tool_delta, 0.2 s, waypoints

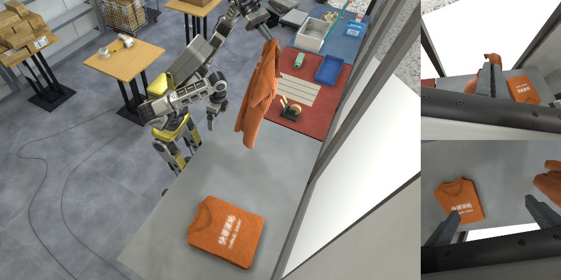R 34 854 768, 0 100 0, 43 0 90, 110. L 252 598 992, 58 46 -68, -76 0 -65, 4. Base. Camera 1391, 1 80 60, 100 -1 0

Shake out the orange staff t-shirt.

R500500500 L500500500500500500502 B500500500
